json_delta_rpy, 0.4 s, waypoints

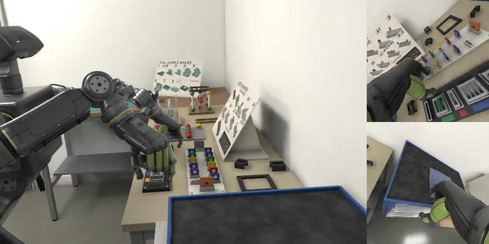R 492 -400 239, 0 1 -100, 93 -36 0, 36, tips 15 12 124, 15 81 125, 7 44 74, -10 40 66, -21 39 60. L 517 172 90, -1 1 -100, -100 1 1, 25, tips 15 -19 124, 15 -75 125, 6 -43 73, -10 -42 63, -22 -40 58. Base. Camera 557 -1056 558, 1 96 -29, 100 -3 -6

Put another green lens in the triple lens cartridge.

{"right": {"position": {"x": -0.2, "y": -0.4, "z": 1.9}, "rotation": {"roll": 0.1, "pitch": 0.1, "yaw": 0.0}, "thumb": {"thumb_x": -0.4, "thumb_y": 0.3, "thumb_z": 0.0}, "index": {"index_x": 0.0, "index_y": -0.2, "index_z": 0.0}, "middle": {"middle_x": 0.0, "middle_y": 0.1, "middle_z": -0.7}, "ring": {"ring_x": -0.1, "ring_y": 0.2, "ring_z": -0.1}, "little": {"little_x": 0.3, "little_y": 0.0, "little_z": 0.1}}, "left": {"position": {"x": 143.0, "y": -29.6, "z": -12.7}, "rotation": {"roll": 0.0, "pitch": -0.2, "yaw": -0.2}, "thumb": {"thumb_x": -0.1, "thumb_y": -0.2, "thumb_z": 0.0}, "index": {"index_x": -0.1, "index_y": 0.4, "index_z": 0.0}, "middle": {"middle_x": -0.1, "middle_y": -0.4, "middle_z": 0.0}, "ring": {"ring_x": 0.0, "ring_y": 1.0, "ring_z": 1.8}, "little": {"little_x": 1.0, "little_y": 0.1, "little_z": 1.2}}, "base": {"forward": -0.1, "left": 0.0, "turn_left": 0.0}}
